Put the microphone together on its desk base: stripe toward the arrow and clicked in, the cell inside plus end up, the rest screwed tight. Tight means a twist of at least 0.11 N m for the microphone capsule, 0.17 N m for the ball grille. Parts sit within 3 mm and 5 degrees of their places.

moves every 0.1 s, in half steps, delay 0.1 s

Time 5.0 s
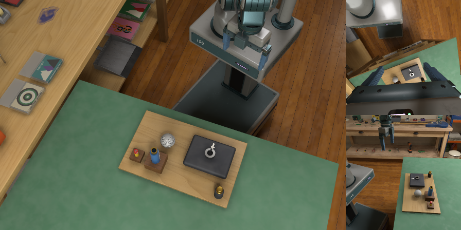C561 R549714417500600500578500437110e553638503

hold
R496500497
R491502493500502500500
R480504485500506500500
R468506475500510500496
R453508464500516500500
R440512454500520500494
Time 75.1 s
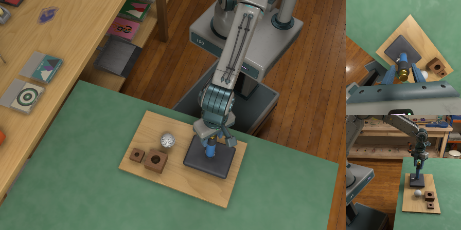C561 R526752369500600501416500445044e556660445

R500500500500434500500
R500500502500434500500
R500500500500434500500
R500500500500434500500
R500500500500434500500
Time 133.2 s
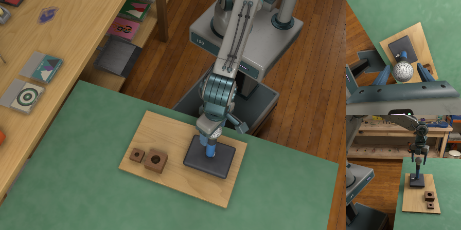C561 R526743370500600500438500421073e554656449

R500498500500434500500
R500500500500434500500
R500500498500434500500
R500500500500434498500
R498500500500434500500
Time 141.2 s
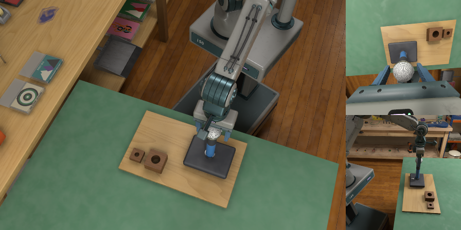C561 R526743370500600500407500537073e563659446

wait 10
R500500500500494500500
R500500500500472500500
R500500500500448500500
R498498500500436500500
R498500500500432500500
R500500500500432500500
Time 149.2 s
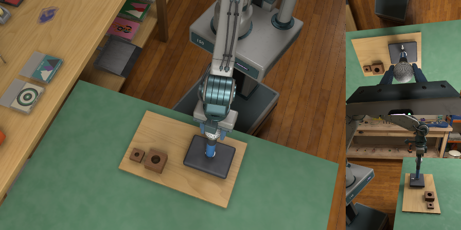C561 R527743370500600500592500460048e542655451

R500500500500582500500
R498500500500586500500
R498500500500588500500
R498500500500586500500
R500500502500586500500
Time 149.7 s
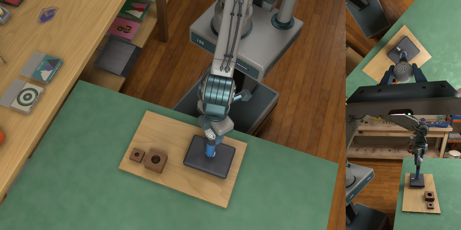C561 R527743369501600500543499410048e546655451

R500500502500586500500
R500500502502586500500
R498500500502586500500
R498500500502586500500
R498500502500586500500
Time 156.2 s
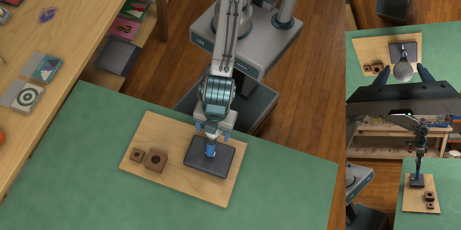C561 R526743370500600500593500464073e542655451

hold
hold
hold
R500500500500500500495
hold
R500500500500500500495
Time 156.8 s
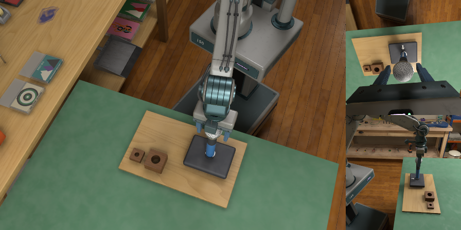C561 R526743370500600500593500464068e542655451

hold
R500500500500500500495
hold
R500500500500500500495
hold
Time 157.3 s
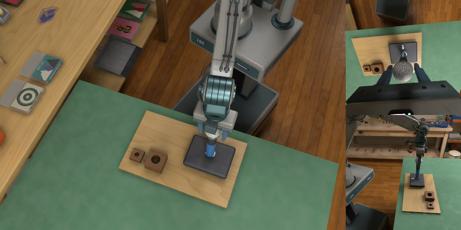C561 R526743370500600500593500464058e542656451

R500500502500500500495
hold
R500500500500500500495
R500500500
hold
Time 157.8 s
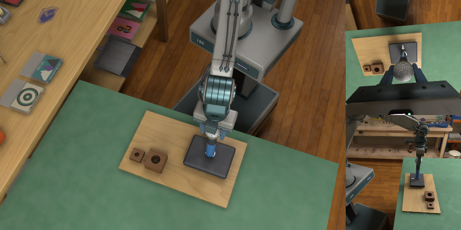C561 R526743370500600500593500464048e542655451

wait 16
R500500500500508500500
R500500500500536500500
R500500500500566500500
R500500500500584500500
R500500500500586500500
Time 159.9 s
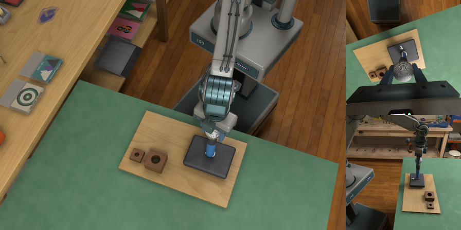C561 R526743370500600500578500438048e543656451

R500500500500586500500
R500500500500586500500
R500500500500588500500
R500500500500586500500
R500500500500586500500
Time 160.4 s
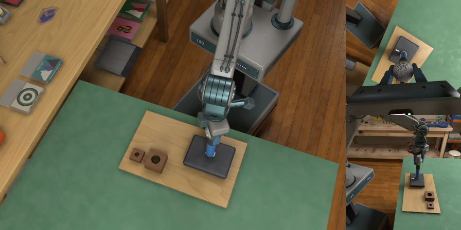C561 R527743369501600500514500401048e548656450

R500500500500586500500
R500500500502586500500
R498500500502586500500
R498500502500586500500
R500500502500586500500
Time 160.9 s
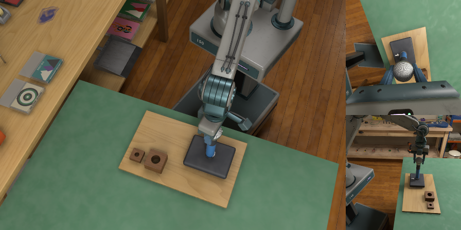C561 R526743369500600500444500417048e552656449

R500500502500586500500
R500500500502586500500
R500500500500586500500
R500500500500586500500
R500500502500588500500
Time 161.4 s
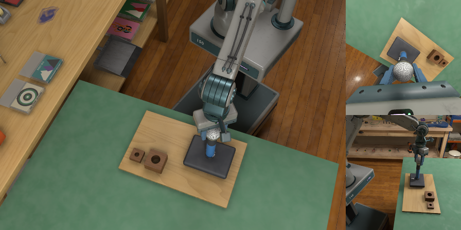C561 R526743369500600499403500478048e557657448

R500500502500588500500
R500500502500578500500
R500498500500548500500
R498498500500520500500
hold
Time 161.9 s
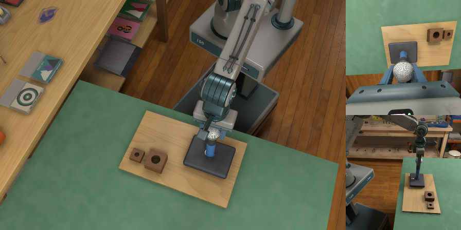C561 R526743369500600499407500536048e561658447

hold
R500500500500500500525
hold
hold
hold
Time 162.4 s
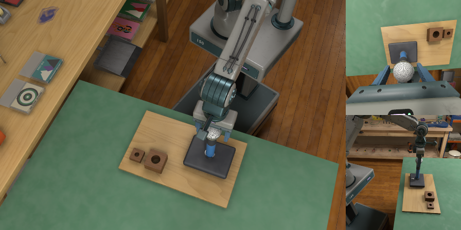C561 R526743369500600499407500537073e562659446

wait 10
R500500502500494500500
R500500502500472500500
R500500500500448500500
R500500500500436500500
R500500500500432500500
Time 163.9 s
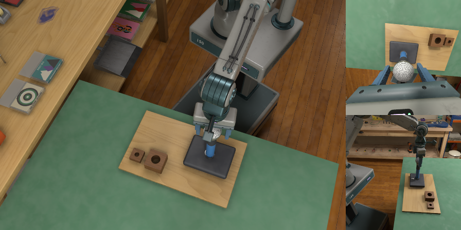C561 R526743369500600499401500514073e561658447

R500498502500432500500
R500498500500434500500
R500498500500434500500
R500500500500434500500
R500500500500434500500
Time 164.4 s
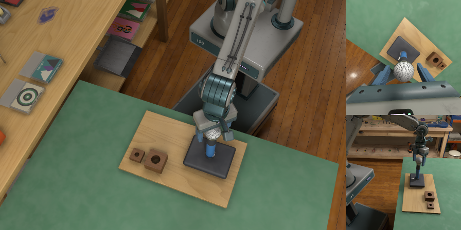C561 R526743369500600500410500457073e557657448

R500500500500434500500
R500500500500432500500
R498500500500432500500
R500500500500434500500
R500500500500434500500
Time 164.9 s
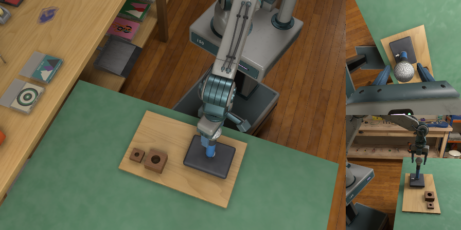C561 R526743369500600500448500414073e553656449

R502500500500434500500
R498500502500434500500
R500500500500434500500
R500500502500434500500
R500498500500434500500
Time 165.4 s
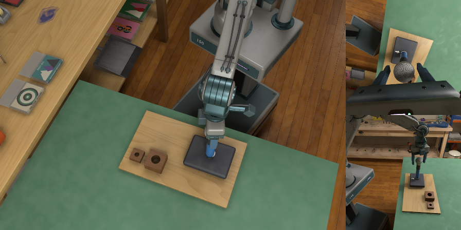C561 R526743369500600500504500400073e549656450

R498498500500432500500
R498500500502432500500
R500502500502434500500
R500500502500434500500
R502500502500434498500
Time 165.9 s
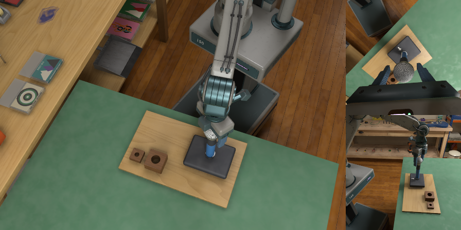C561 R526743370500600501558501418073e546656450

R500500502500434500500
R500500498500434500500
R500500498500438500500
R500498500500462500500
R500500502500486500500
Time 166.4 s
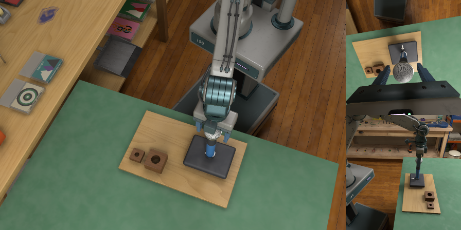C561 R526743370500600501592500461073e542656451

R500500500500498500500
hold
hold
hold
hold
R500500500500500500495
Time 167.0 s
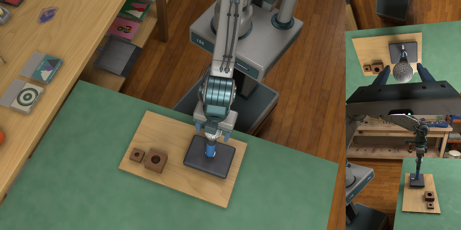C561 R526743370500600501593500464073e542656451

hold
R500500500500500500495
hold
R500500500500500500495
hold
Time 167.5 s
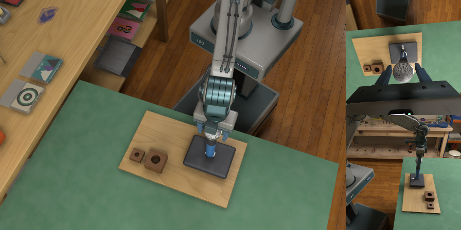C561 R526743370500600501593500464063e542656451

R500500502500500500495
hold
R500498500500500500495
hold
R500498500500500500495
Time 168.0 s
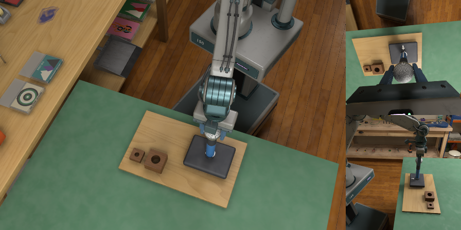C561 R526743370500600501593500464049e542656451

hold
hold
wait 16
R500500500500508500500
R500500500500536500500
R500500500500566500500
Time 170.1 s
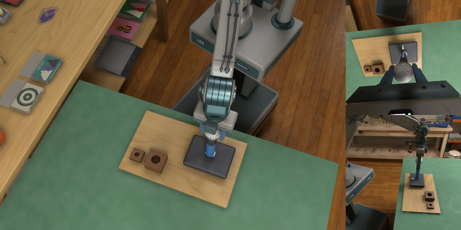C561 R526743370500600501592500460048e542656451

R500500500500584500500
R500500500500588500500
R498500500500586500500
R498500500500586500500
R498500502500586500500
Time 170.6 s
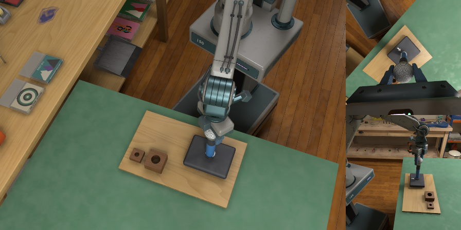C561 R526743369500600501543500410048e546656450

R498500502500586500500
R500500502500586500500
R500500500500586500500
R500500500500586500500
R500500500502586500500
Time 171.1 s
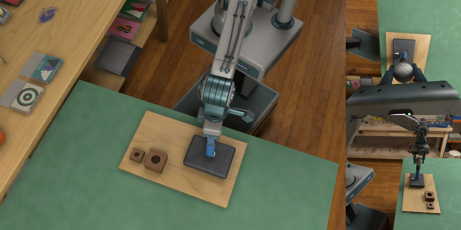C561 R526743369501600500470500405048e550656449

R500500500502586500500
R500500500500586500500
R500500502500586500500
R500500502500586500500
R500500502500586500500
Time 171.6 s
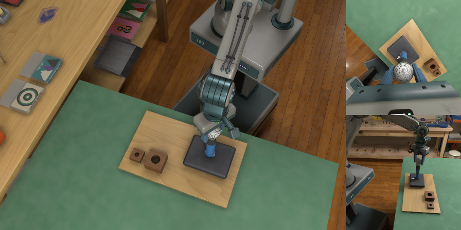C561 R526743369501600499413501450048e554657448

R500500500500586500500
R500500500502588500500
R500500500502586500500
R500500502500578500500
R500500502500550502500
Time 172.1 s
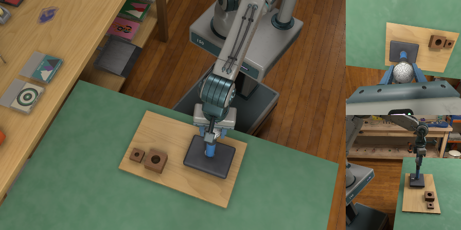C561 R526743369501600500402501522048e559658447

hold
hold
R498500500500500500500
hold
R500500500500500500525
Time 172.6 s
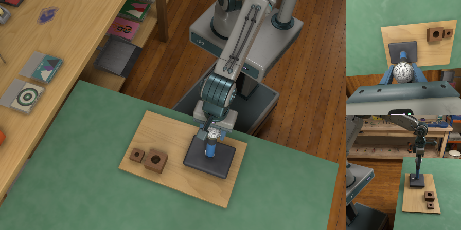C561 R526743369500600499407501537048e562659446

hold
hold
hold
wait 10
R500500500500494500500
R500500500500472500500
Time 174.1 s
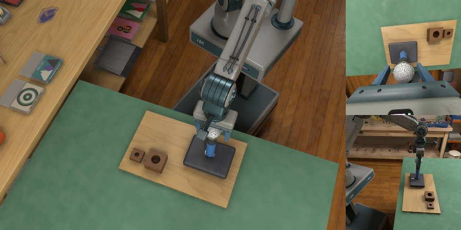C561 R526743369500600499407500537073e562659446

R500500500500448500500
R500498500500436500500
R498500502500432500500
R498500500500432500500
R500500502500434500500
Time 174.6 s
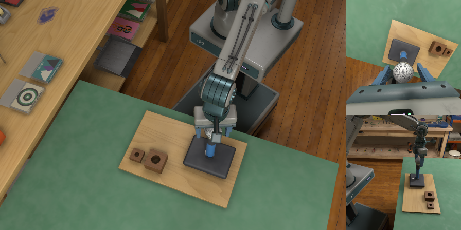C561 R526743369500600500400500490073e559658447

R502498500500434500500
R500500502500434500500
R500500500500434500500
R500500500500434500500
R500500500500432500500
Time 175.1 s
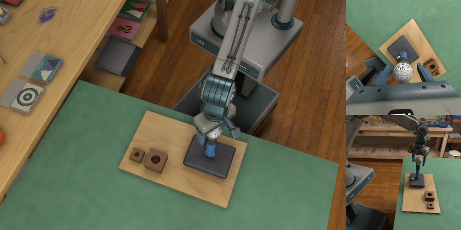C561 R526743369500600500422500438073e555657448

R498500500500432500500
R500500500500434500500
R500498500500434500500
R502498500500434500500
R500500500500434500500
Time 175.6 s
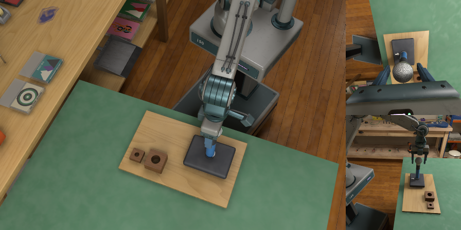C561 R526743369500600500469500405073e552656449

R500500500500434500500
R500500502500434500500
R500500500500434500500
R500500500500432500500
R498500500502432500500
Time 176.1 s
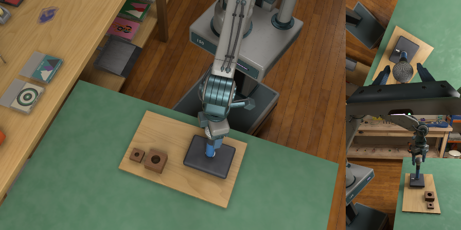C561 R526743370500600500526500404073e548656450

R498500502502434500500
R498500502500434500500
R500500500500434498500
R500500500500434500500
R500500498500434500500
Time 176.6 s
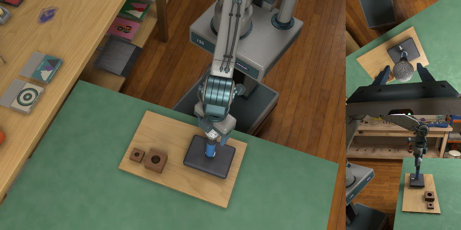C561 R526743370500600501575500434073e544656451

R500500500500438500500
R500500500500462500500
R500500502500486500500
R500500500500498500500
hold
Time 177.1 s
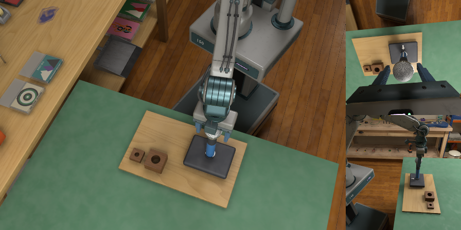C561 R526743370500600500593500463073e542656451

R500500500
hold
hold
hold
R500500500500500500495
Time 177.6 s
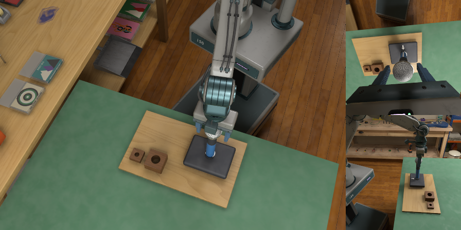C561 R526743370500600500593500463073e542656451

hold
R500500500500500500495
hold
R500500500500500500495
hold
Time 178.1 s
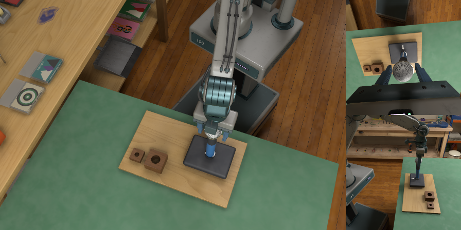C561 R526743370500600501593500463058e542656451

R500500500500500500495
hold
R498500500500500500495
hold
R500500502500500500495
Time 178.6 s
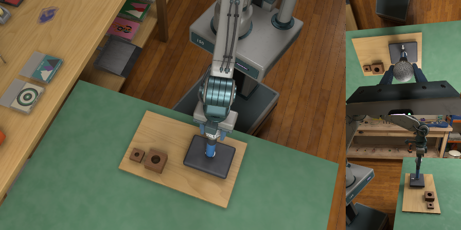C561 R526743370500600501593500464049e542656451

hold
hold
R500500500
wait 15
R500500500500508500500
R500500500500536500500
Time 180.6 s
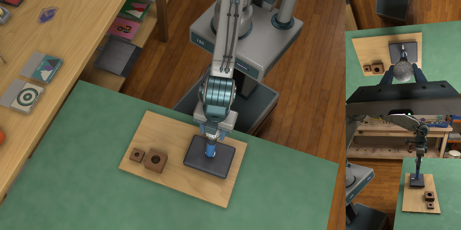C561 R526743370500600501593500463048e542656451

R500500500500566500500
R500500500500584500500
R500500500500588500500
R498500500500586500500
R498500500500586500500
